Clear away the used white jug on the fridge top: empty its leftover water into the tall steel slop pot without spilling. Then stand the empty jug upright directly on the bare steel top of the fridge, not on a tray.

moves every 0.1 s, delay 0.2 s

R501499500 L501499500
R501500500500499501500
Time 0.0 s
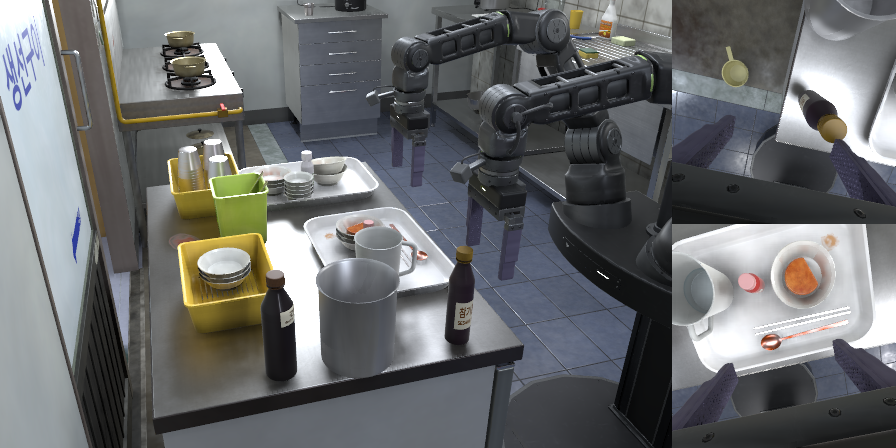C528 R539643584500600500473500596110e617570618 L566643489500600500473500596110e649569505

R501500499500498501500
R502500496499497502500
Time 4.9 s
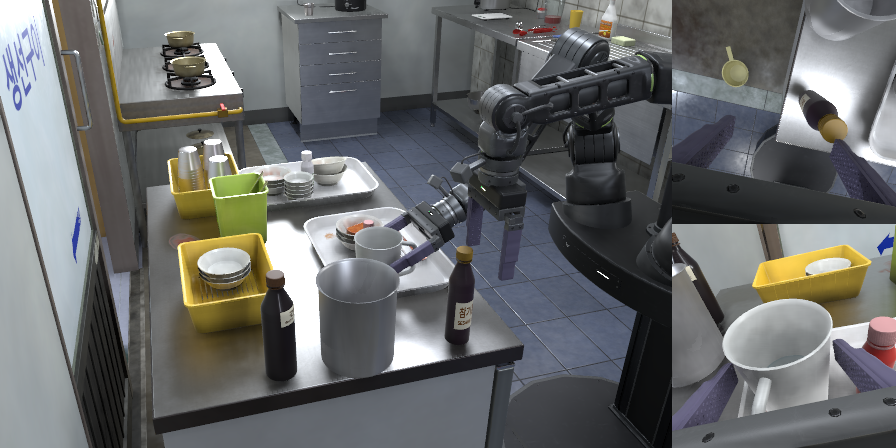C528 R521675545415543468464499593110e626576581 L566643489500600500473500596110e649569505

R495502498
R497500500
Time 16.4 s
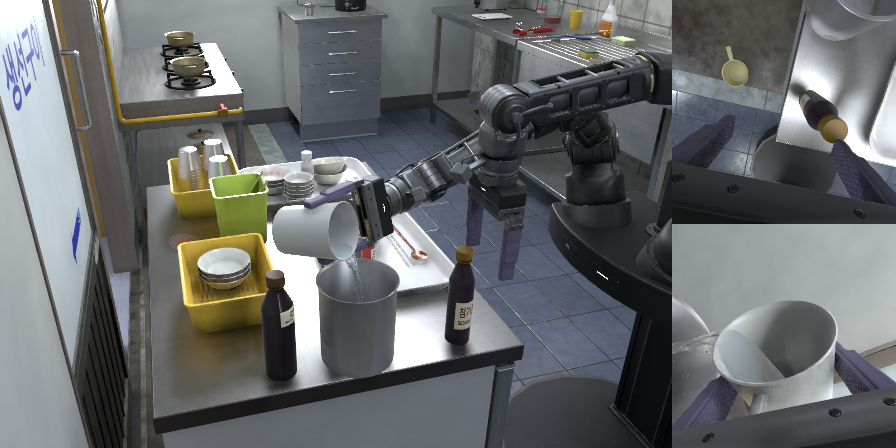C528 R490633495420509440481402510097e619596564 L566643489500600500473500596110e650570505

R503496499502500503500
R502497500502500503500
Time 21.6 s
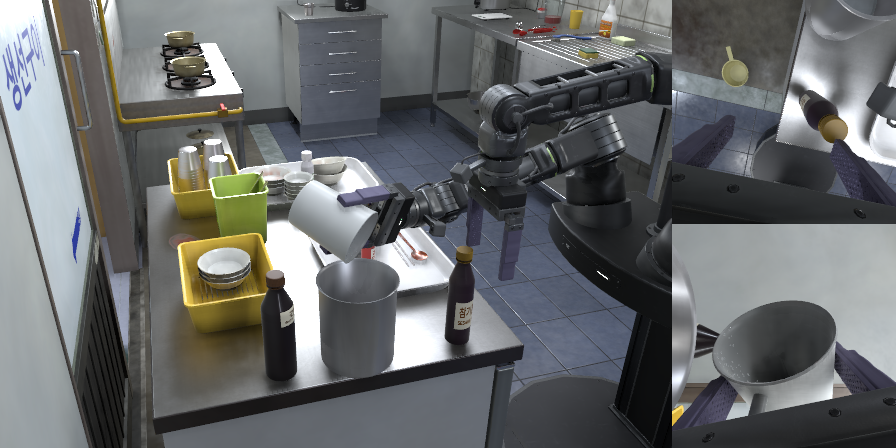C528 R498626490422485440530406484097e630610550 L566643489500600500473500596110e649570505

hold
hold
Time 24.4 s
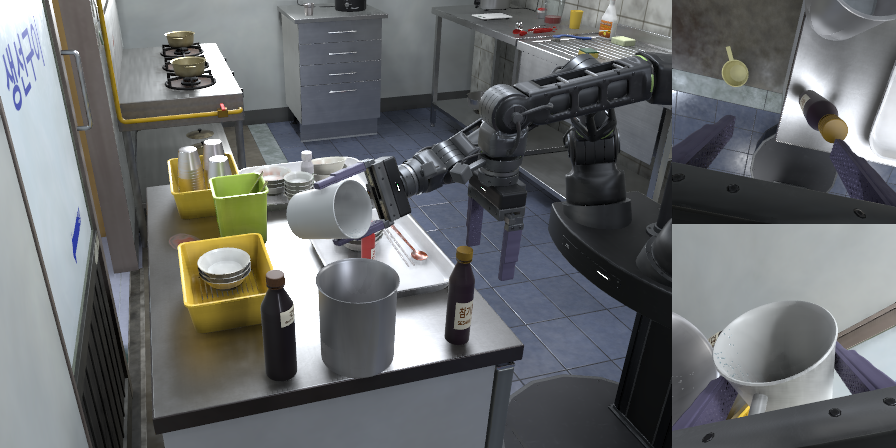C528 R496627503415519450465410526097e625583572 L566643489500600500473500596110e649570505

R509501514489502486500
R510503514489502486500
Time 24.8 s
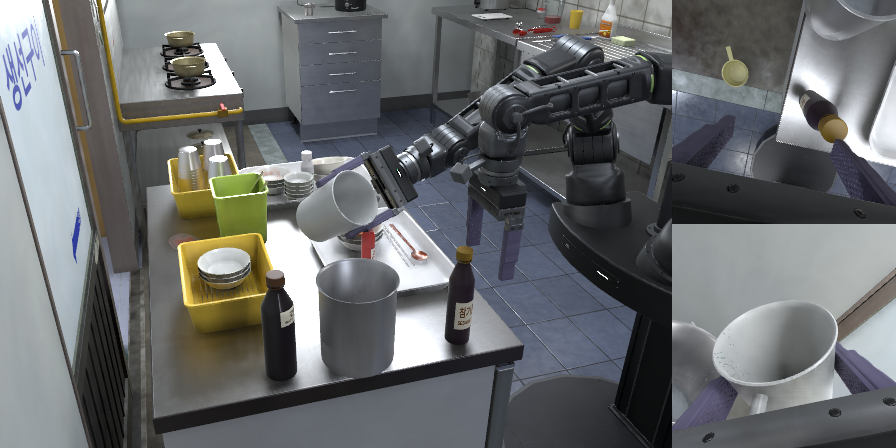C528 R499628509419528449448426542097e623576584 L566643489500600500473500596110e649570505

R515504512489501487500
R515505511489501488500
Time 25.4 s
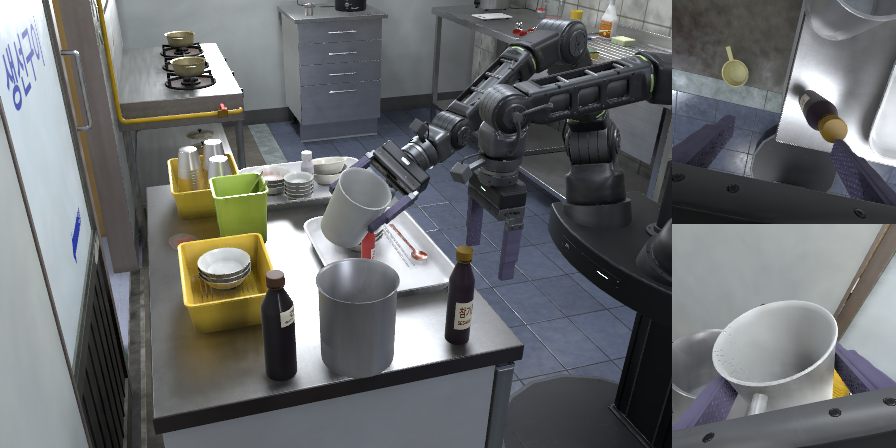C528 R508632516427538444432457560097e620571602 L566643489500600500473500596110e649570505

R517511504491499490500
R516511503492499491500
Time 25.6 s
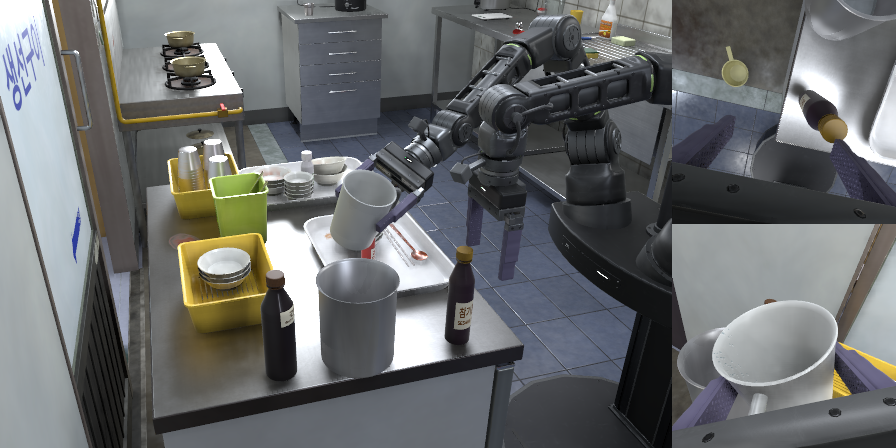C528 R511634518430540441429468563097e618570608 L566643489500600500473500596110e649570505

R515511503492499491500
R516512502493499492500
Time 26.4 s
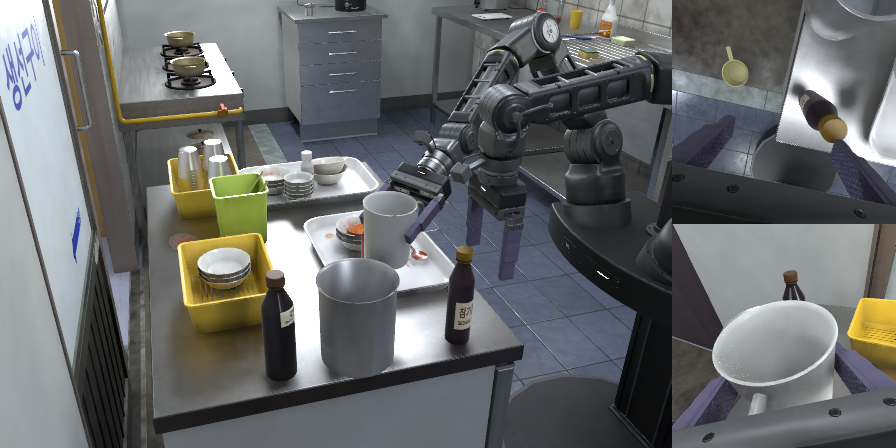C528 R523645519441542432423496564097e613573620 L566643489500600500473500596110e649570505

R511514496499498500500
R508515496499498500500
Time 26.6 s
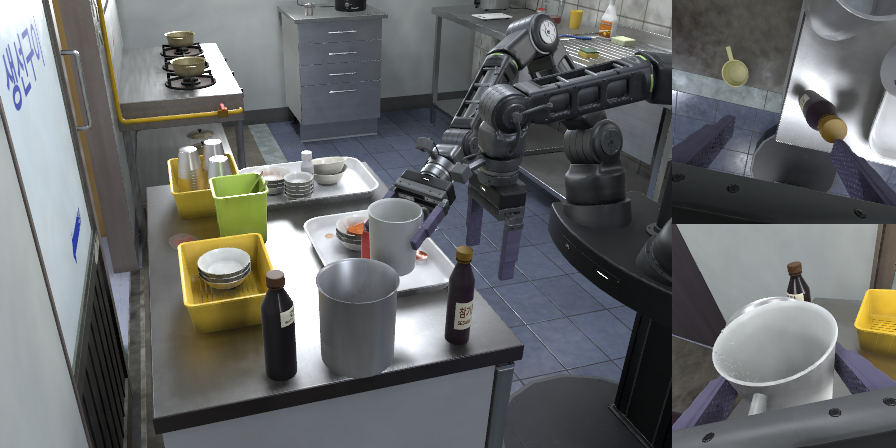C528 R527649518443543430423499563097e611574620 L566643489500600500473500596110e649570505

R507515496500498500500
R506515496
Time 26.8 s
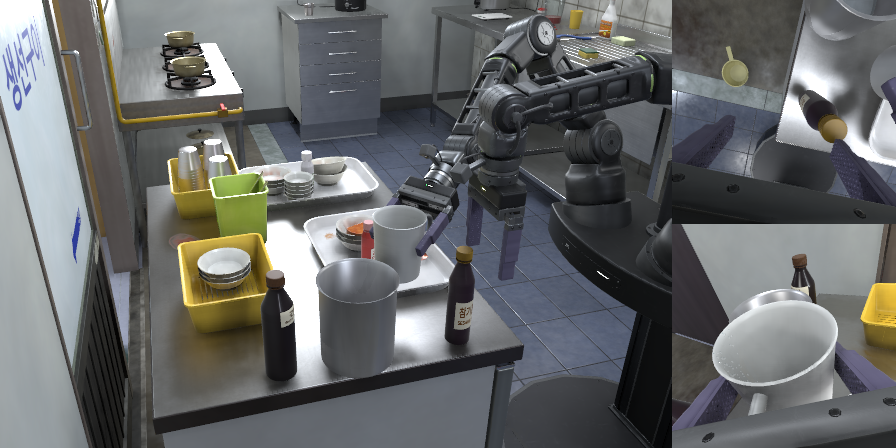C528 R528651517443542429422500562097e611575620 L566643489500600500473500596110e649570505

R506515496500499500500
R505514496500498500500
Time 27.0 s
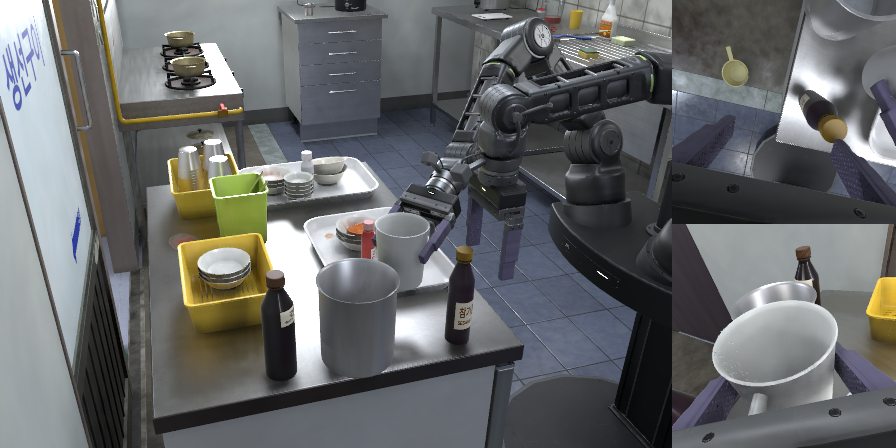C528 R530655516445542428421500561097e609576619 L566643489500600500473500596110e649570505

R505514496500498500500
R504513496
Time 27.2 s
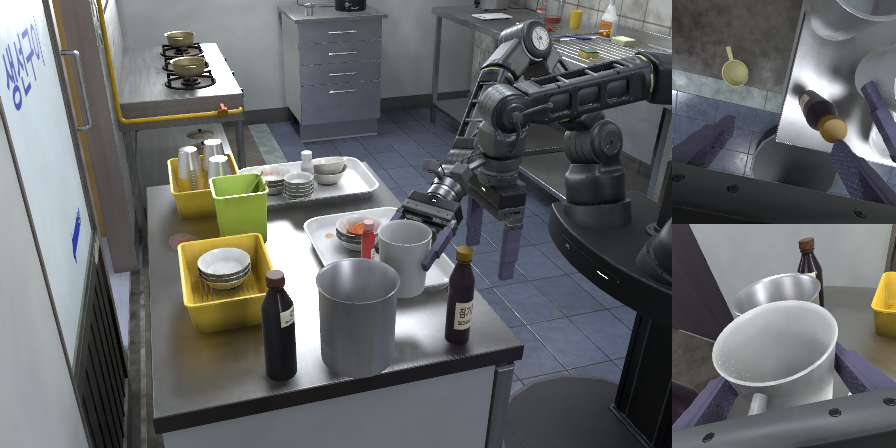C528 R531659515445542428420500561097e607577618 L566643489500600500473500596110e649570505

R503513497500499500500
R503512497500498500500
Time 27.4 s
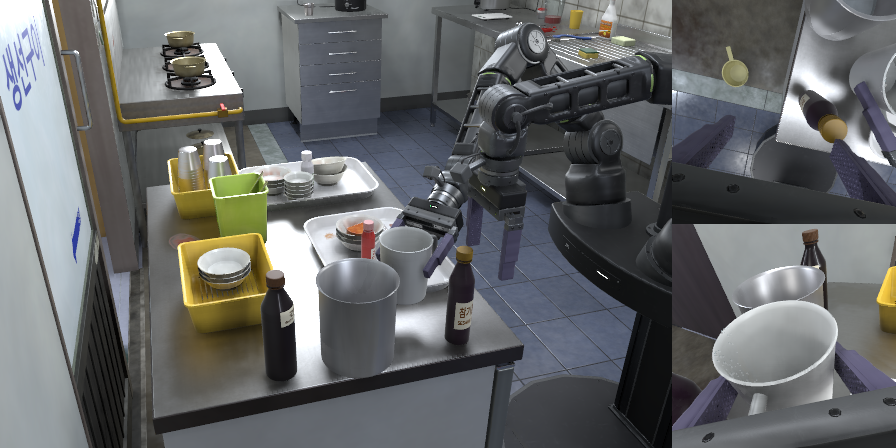C528 R532663514446542427419500559097e605580616 L566643489500600500473500596110e649570505

R503512498
R501510499500499500500
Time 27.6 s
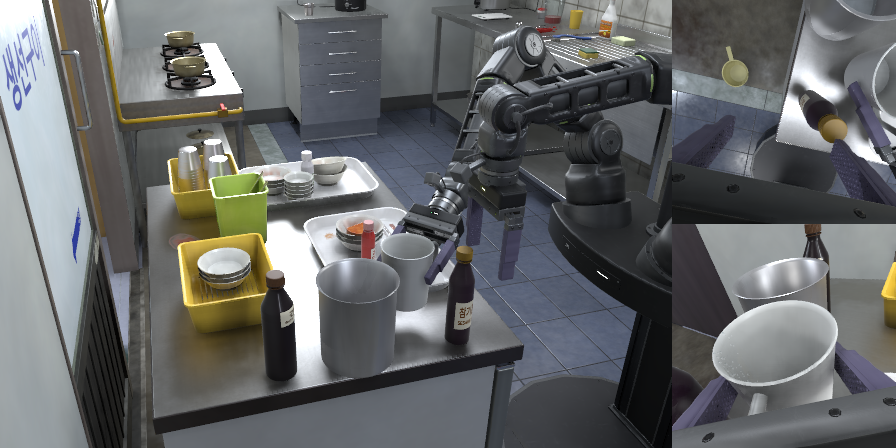C528 R532666513447542427419500558097e603581616 L566643489500600500473500596110e649570505

R500510499500499500500
R500509500500499500500
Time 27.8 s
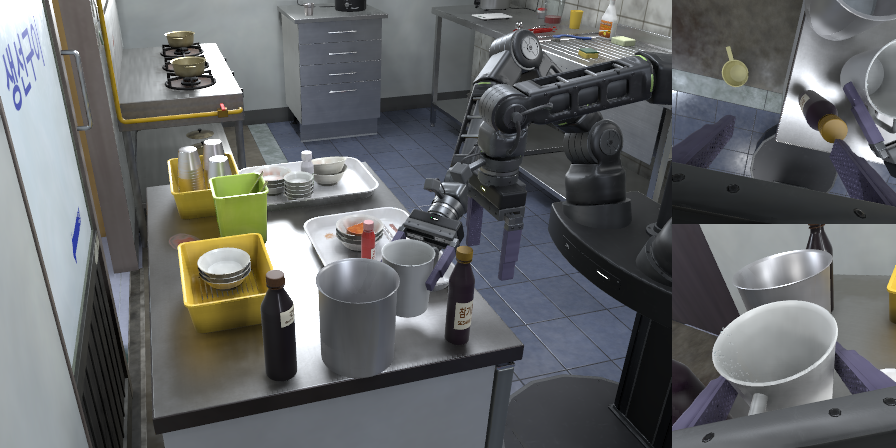C528 R532669512448543426418500558097e601583615 L566643489500600500473500596110e649570505

R500508500
R500505500
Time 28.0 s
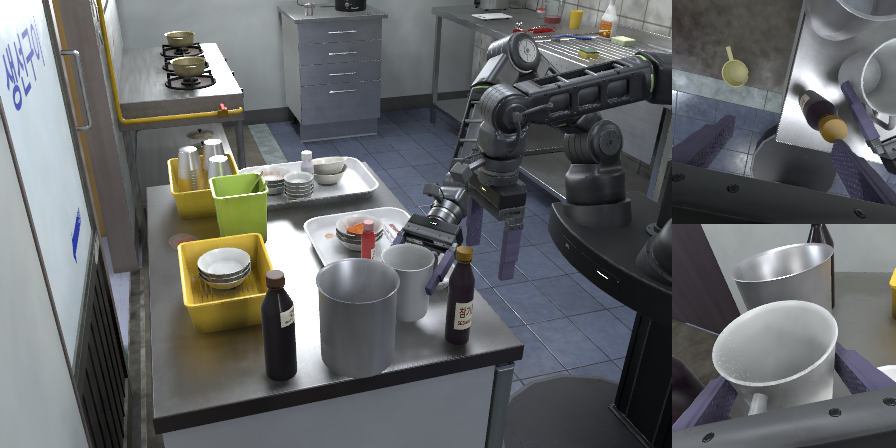C528 R532670512448543426418500557097e601584615 L566643489500600500473500596110e649570505

R500504500
R501503500500499500500
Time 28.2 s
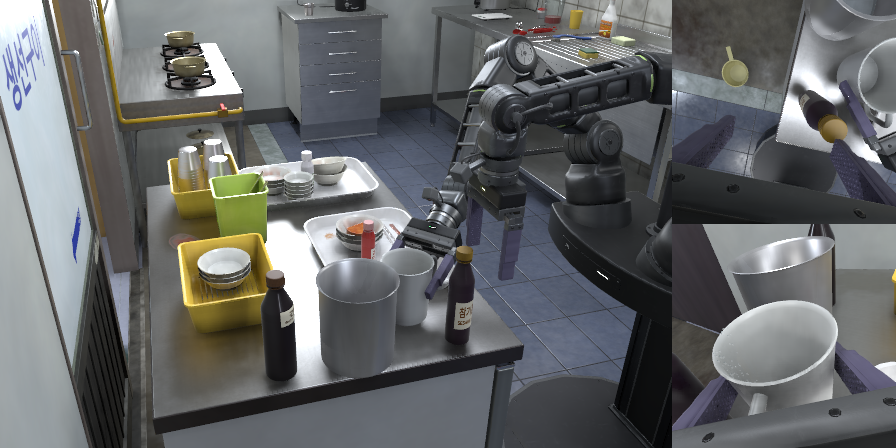C528 R532673512449543425418500557097e599585614 L566643489500600500473500596110e649570505

R501501500
hold
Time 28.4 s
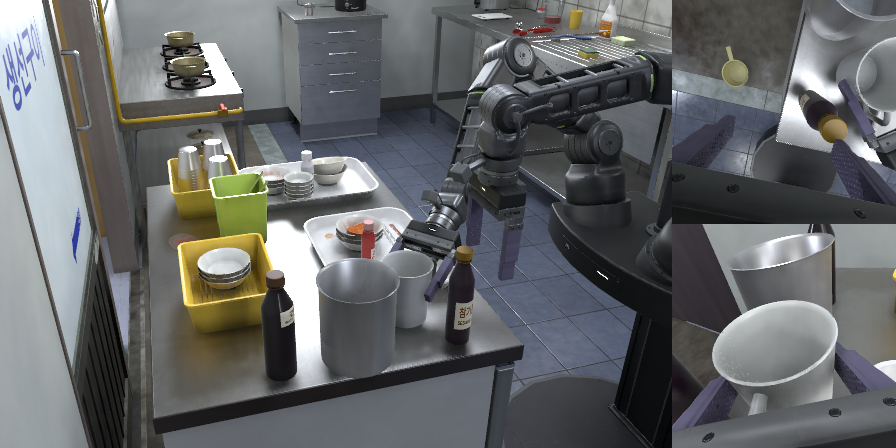C528 R532674512449543425418500557097e599586614 L566643489500600500473500596110e649570505

hold
hold
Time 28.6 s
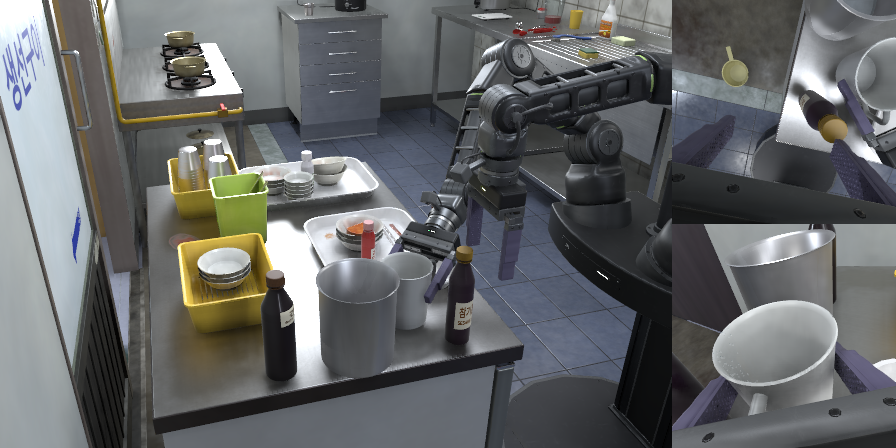C528 R532674512450543425417500556097e598586615 L566643489500600500473500596110e649570505

hold
hold
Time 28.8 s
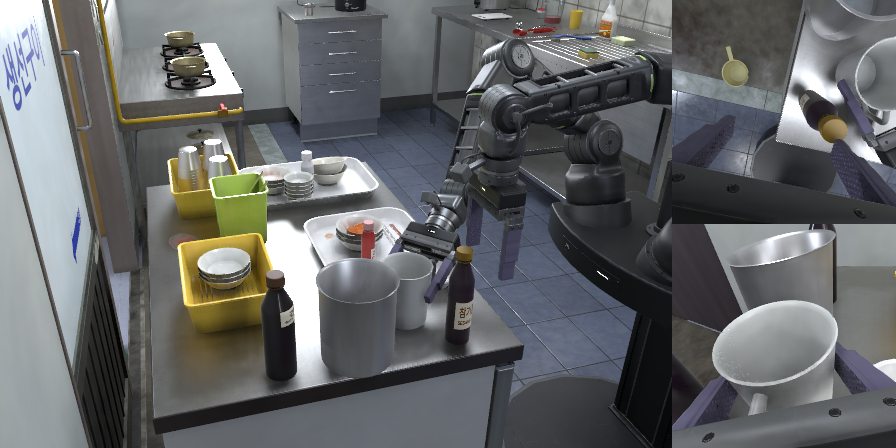C528 R532674512450543425417500556097e598586615 L566643489500600500473500596110e649570505

R501499500
hold
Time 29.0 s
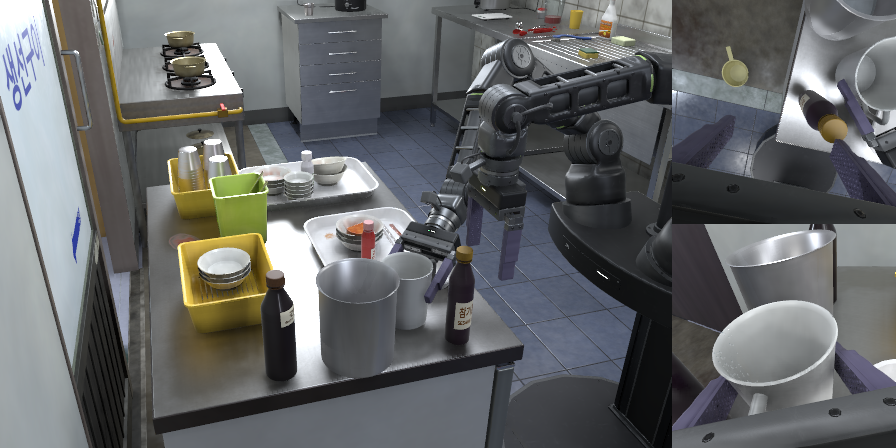C528 R532674512450543425417500556097e598586615 L566643489500600500473500596110e649570505

hold
hold
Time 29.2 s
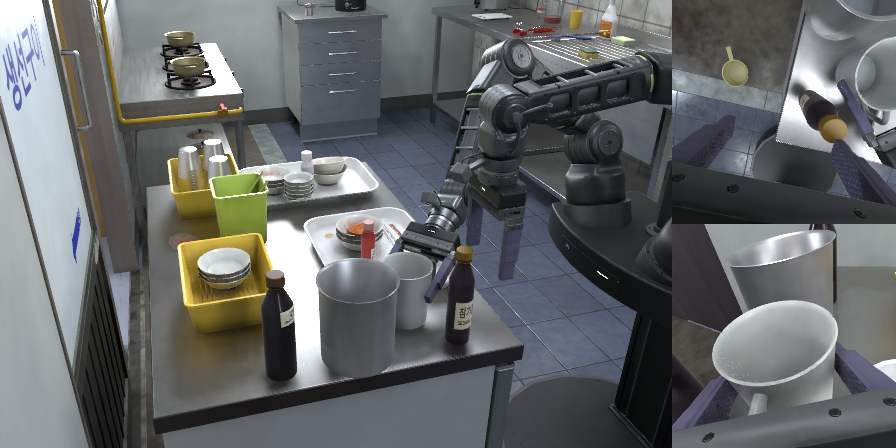C528 R532674511450543425417500556097e598586614 L566643489500600500473500596110e649570505

R501499500
R501500500
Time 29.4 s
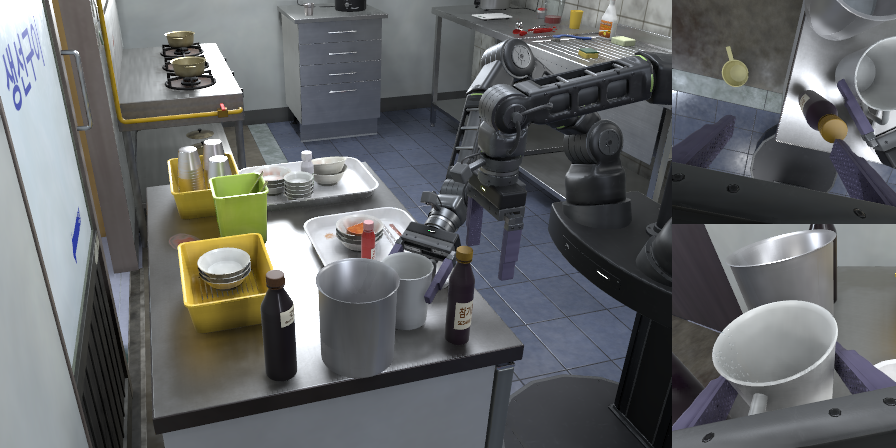C528 R532674511450543425417500556097e598586614 L566643489500600500473500596110e649570505

R501501500
R501501501
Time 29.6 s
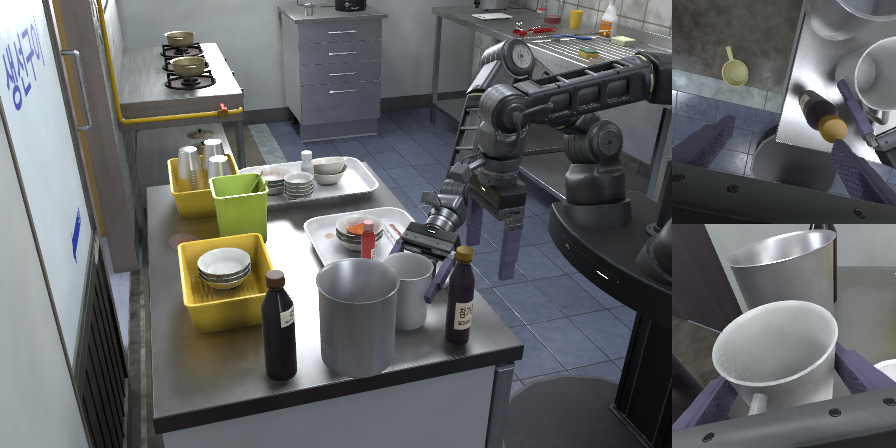C528 R532674511450543425417500556097e598586614 L566643489500600500473500596110e649570505

R501501501
hold
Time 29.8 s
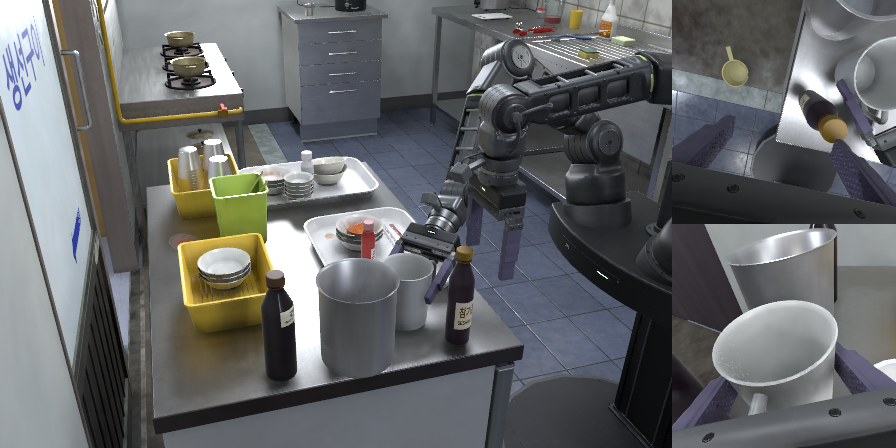C528 R532675511450543425417500556097e598587614 L566643489500600500473500596110e649570505

R500500501
R500501501
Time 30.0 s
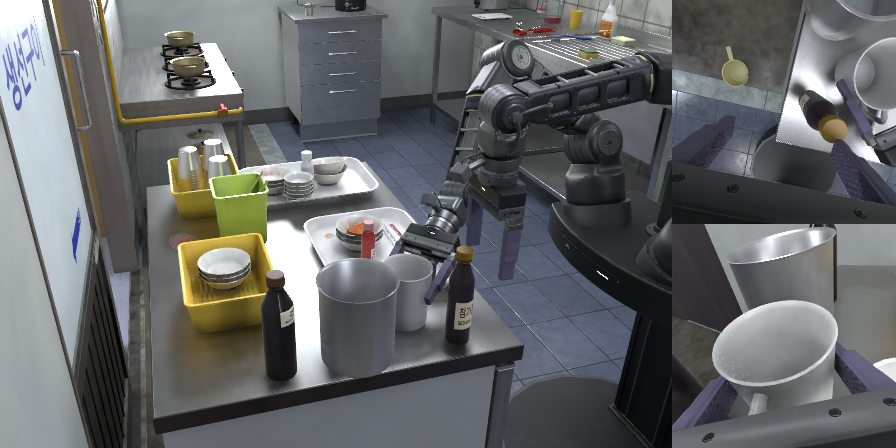C528 R532675511450543425417500556097e598587614 L566643489500600500473500596110e649570505

R501501500
R501501500
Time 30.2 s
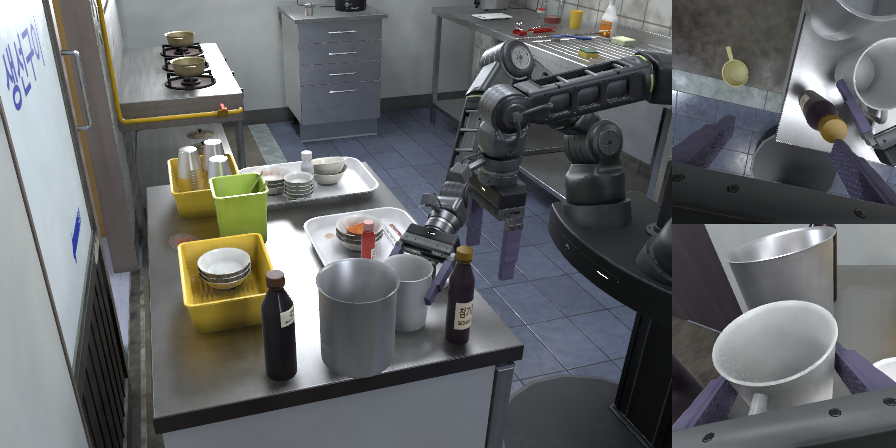C528 R532676512449543425417500556097e598587614 L566643489500600500473500596110e649570505

hold
R501500501
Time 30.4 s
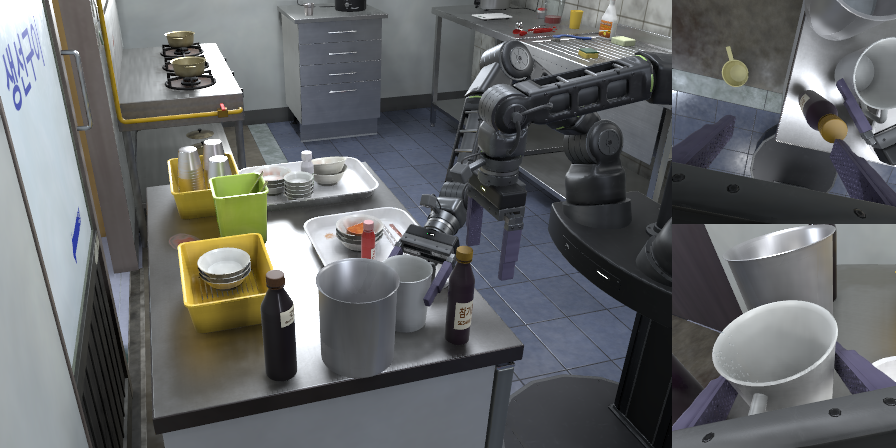C528 R532676511450543425417500556097e597587614 L566643489500600500473500596110e649570505

R501500501
R501501501
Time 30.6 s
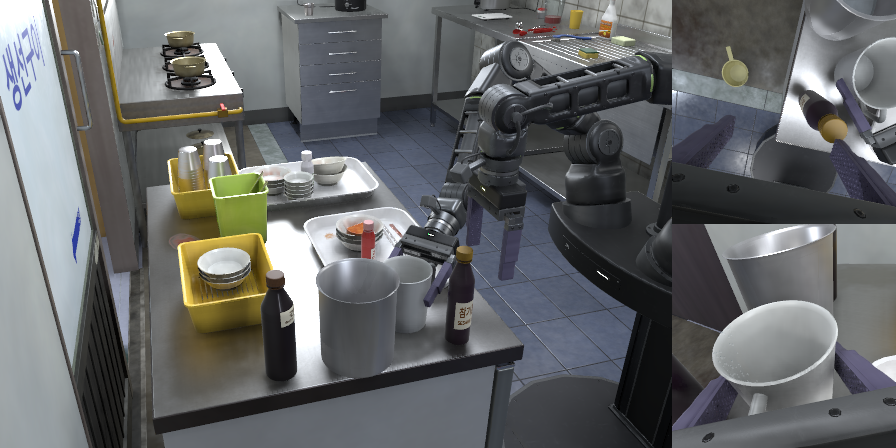C528 R532676511449543425417500556097e597587614 L566643489500600500473500596110e649570505

R501501500
R501502500
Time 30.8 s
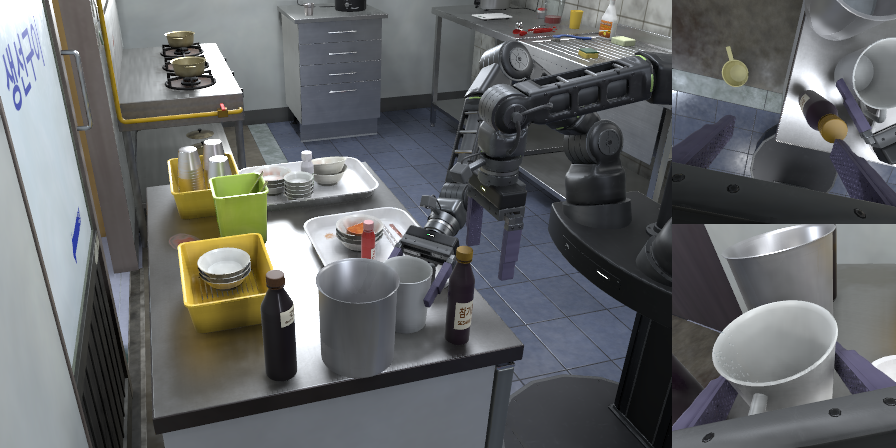C528 R532677511450543425417500556097e597588614 L566643489500600500473500596110e649570505

R501499500500500500500
hold
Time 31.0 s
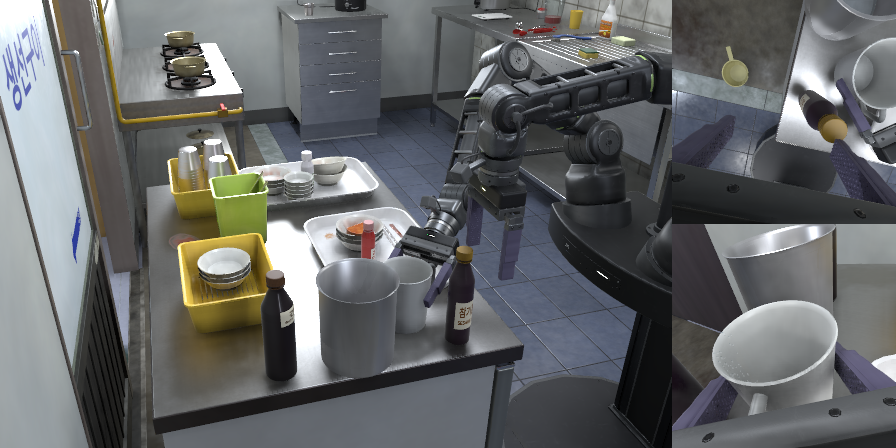C528 R532677511449542425417500556097e597588614 L566643489500600500473500596110e649570505

hold
hold
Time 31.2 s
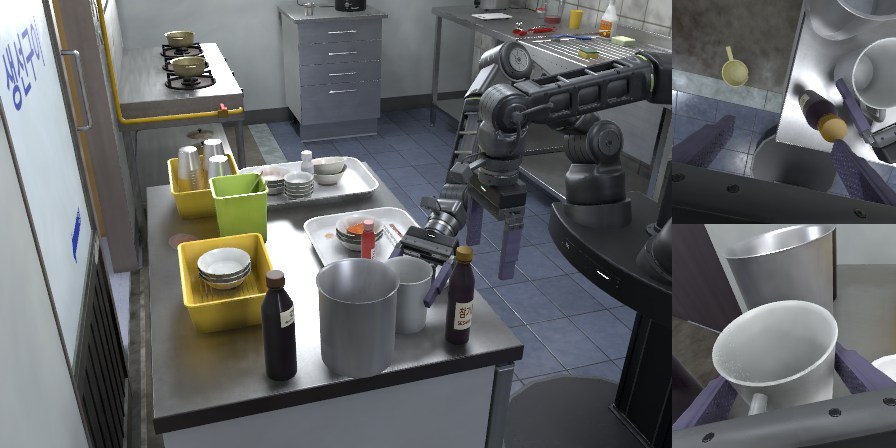C528 R532677511449542425417500556097e597588614 L566643489500600500473500596110e649570505

hold
hold
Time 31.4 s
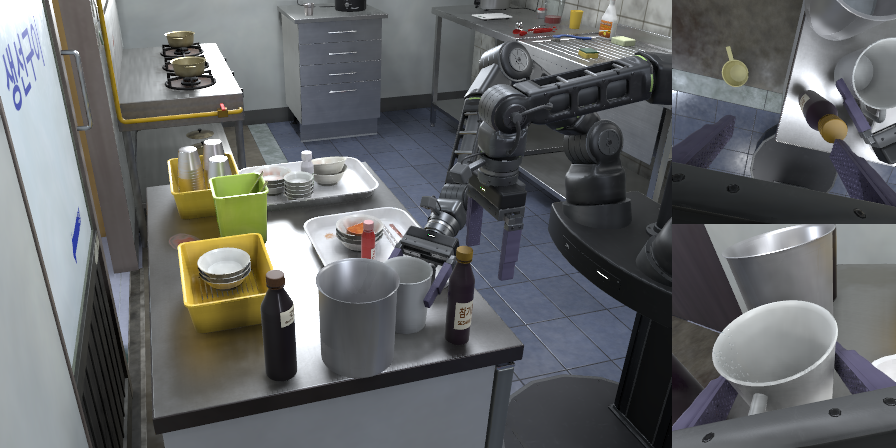C528 R532677511449542425417500556097e597588614 L566643489500600500473500596110e649570505

R501499500500500500514
hold
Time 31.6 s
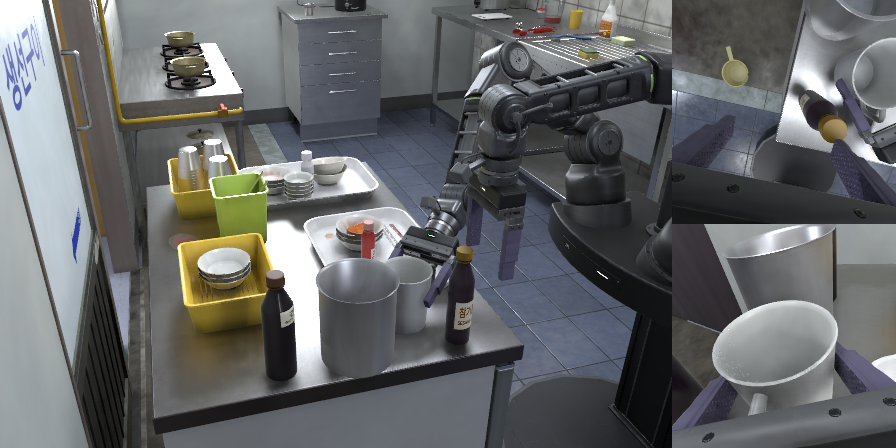C528 R532677511449542425417500556097e597588614 L566643489500600500473500596110e649570505

hold
hold
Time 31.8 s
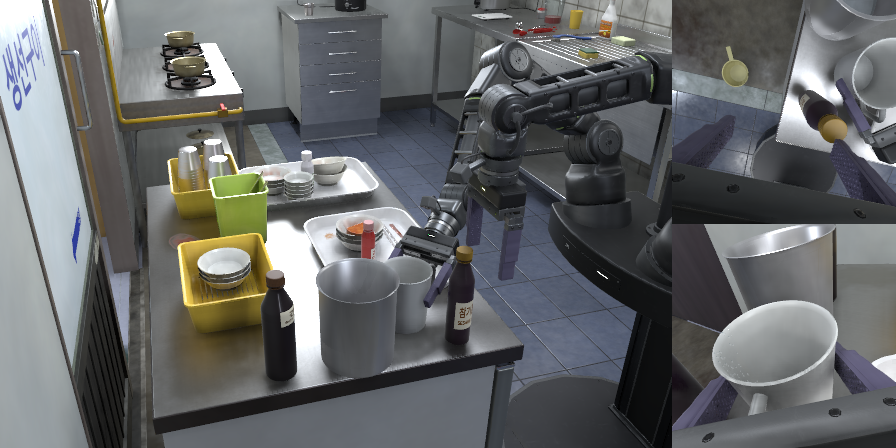C528 R532677511449542425417500556097e597588614 L566643489500600500473500596110e649570505

hold
hold
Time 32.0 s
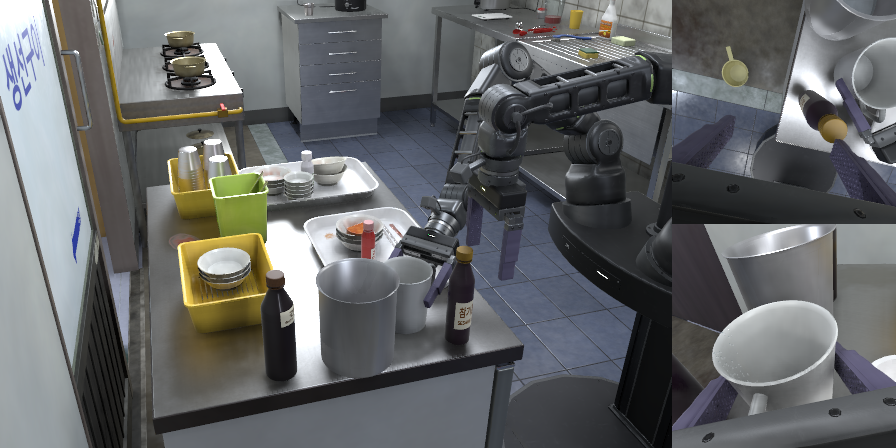C528 R532677511449542425417500556097e597588614 L566643489500600500473500596110e649570505

hold
hold
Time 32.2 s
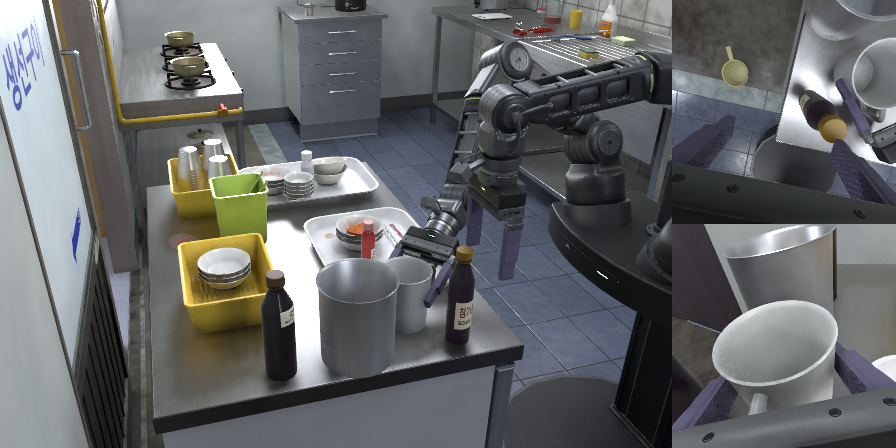C528 R532677511449542425417500556097e597588614 L566643489500600500473500596110e649570505

hold
hold
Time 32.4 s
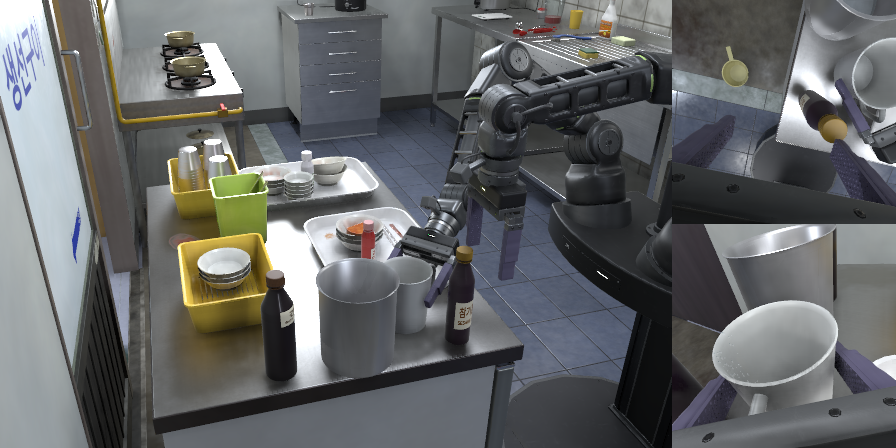C528 R532677511449542425417500556108e597588614 L566643489500600500473500596110e649570505

hold
hold
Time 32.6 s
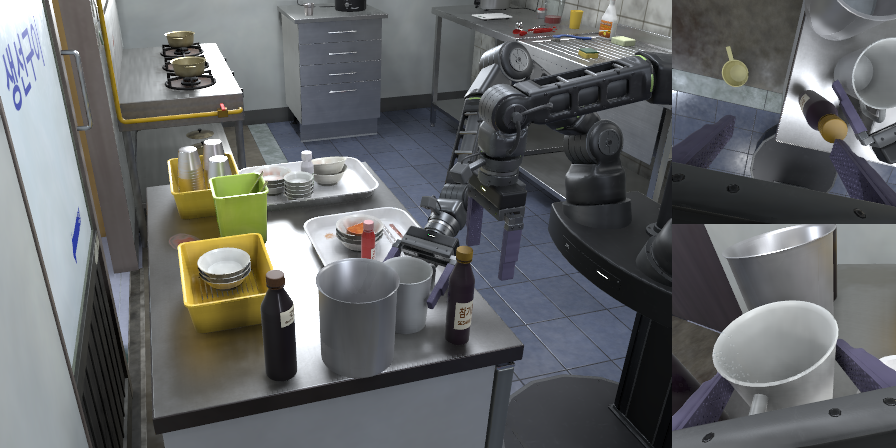C528 R532677511449542425417500556110e597588614 L566643489500600500473500596110e649570505

R503498503
R505497505
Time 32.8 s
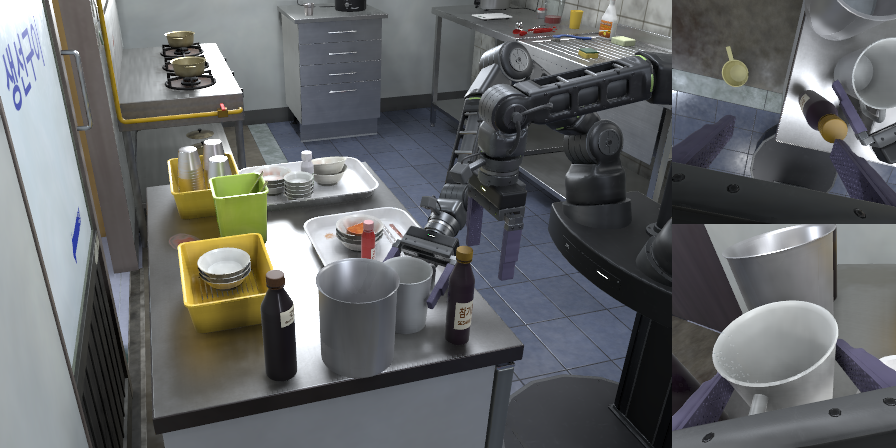C528 R532677511449542425417500556110e597588614 L566643489500600500473500596110e649570505

R507495509
R510493512
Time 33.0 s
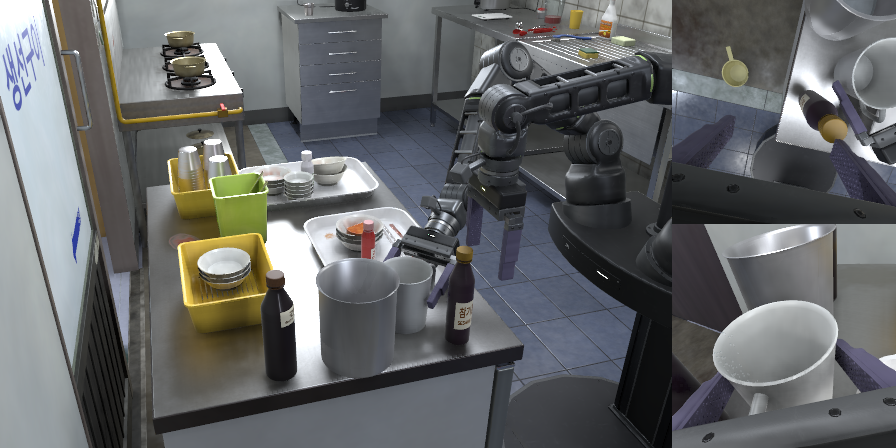C528 R532676512449542425417500556110e598587615 L566643489500600500473500596110e649570505

R511490515
R512489516
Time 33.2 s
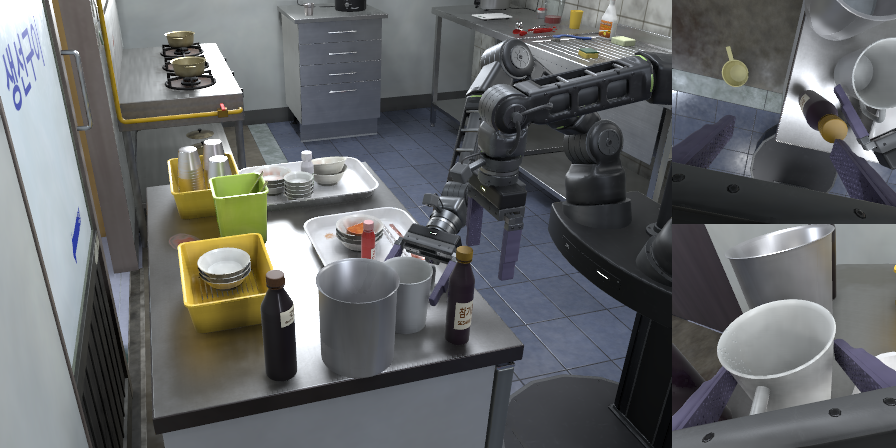C528 R534675514449542425417500556110e599585617 L566643489500600500473500596110e649570505

R512488517
R512487518
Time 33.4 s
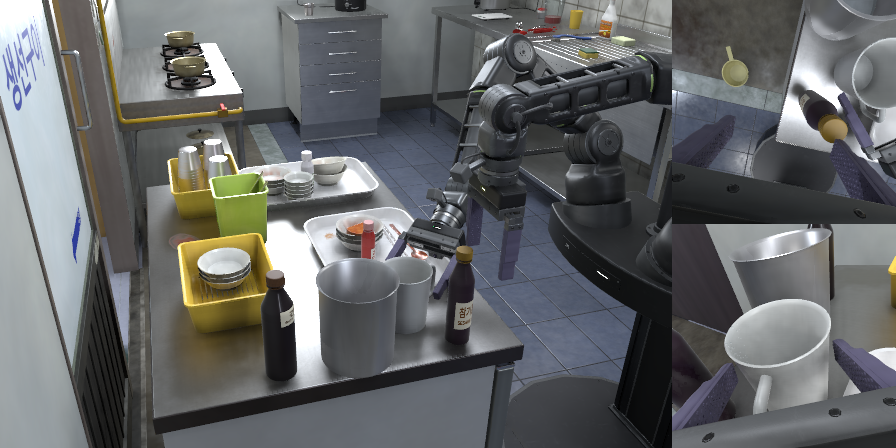C528 R536673518449542425417500556110e602582620 L566643489500600500473500596110e649570505

R512487519
R513486518
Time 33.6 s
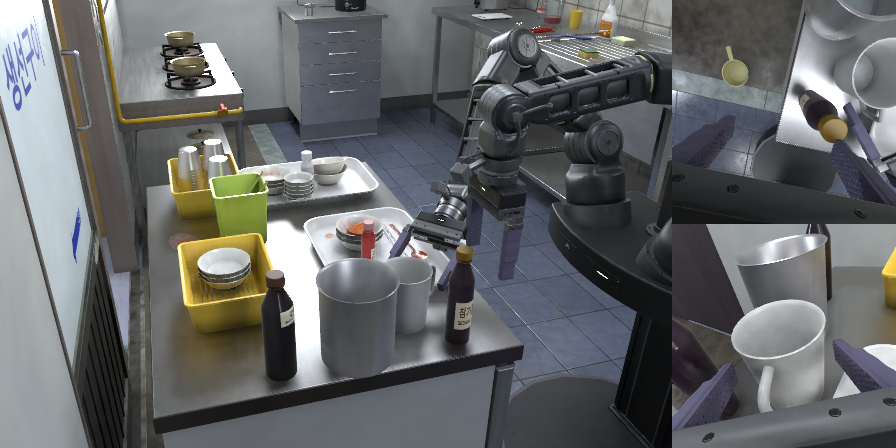C528 R538671520449542425417500556110e603581621 L566643489500600500473500596110e649570505

R513485518
R512485517
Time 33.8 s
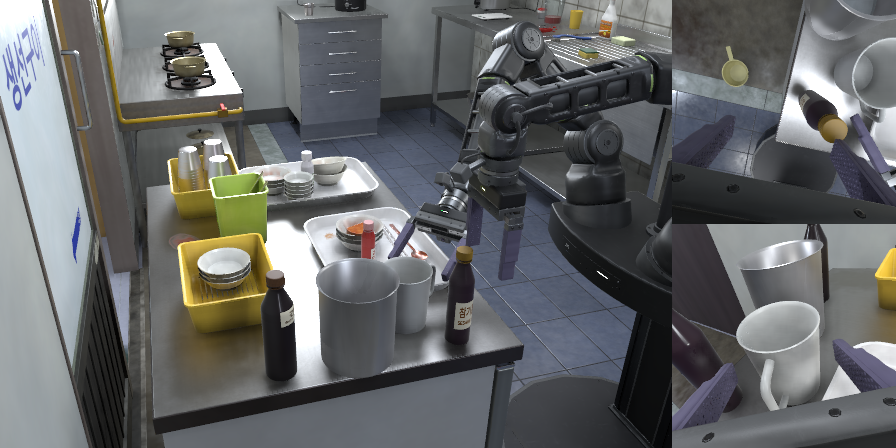C528 R541668526449542425417500556110e609577627 L566643489500600500473500596110e649570505

R511486517
R510486515
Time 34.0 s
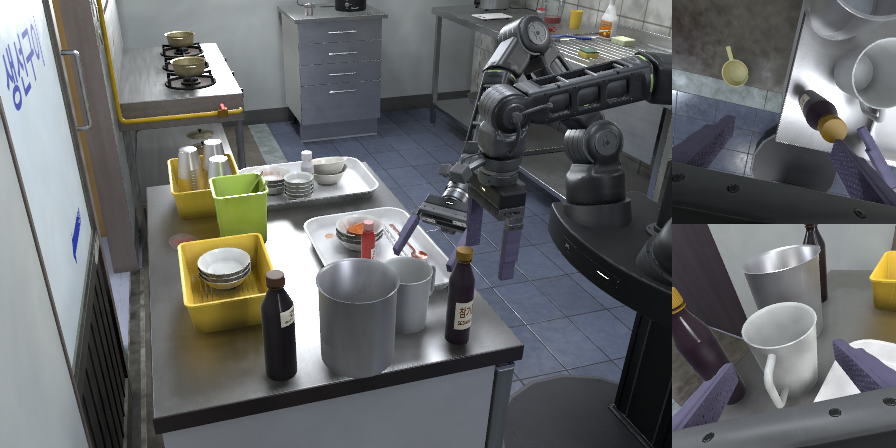C528 R544664530449542425417500556110e613574630 L566643489500600500473500596110e649570505

R509486514
R507487513
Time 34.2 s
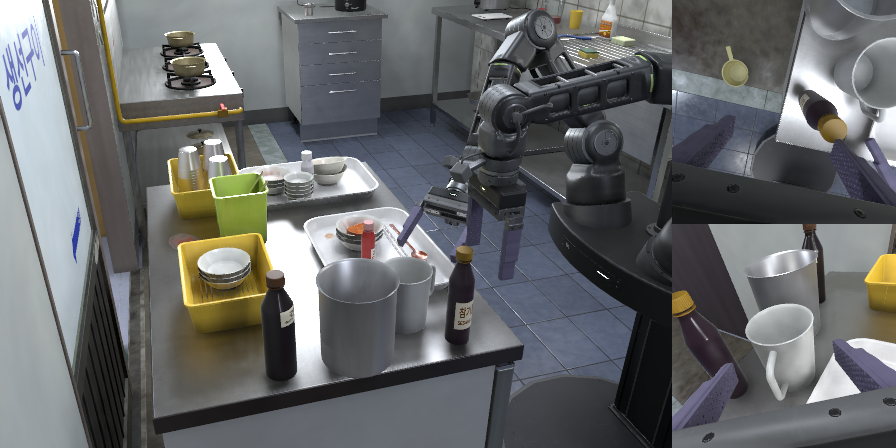C528 R546661533449542425417500556110e617572633 L566643489500600500473500596110e649570505

R505487511
R504489509
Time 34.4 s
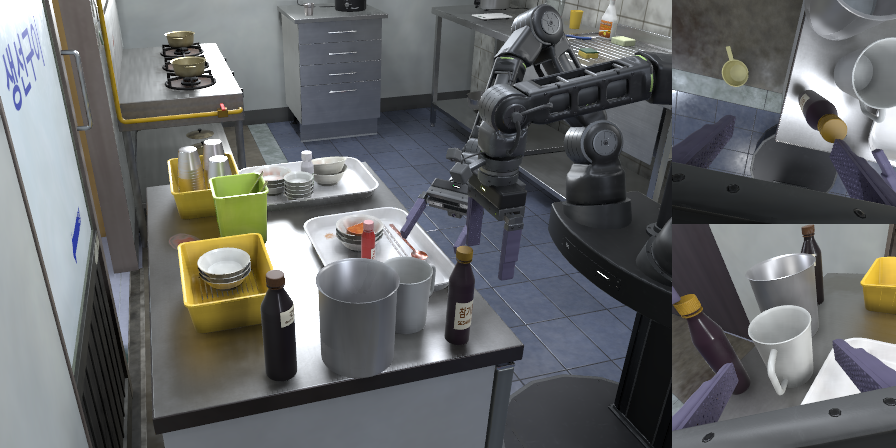C528 R548658537449542425417500556110e622570635 L566643489500600500473500596110e649570505

R503492506
R502495503
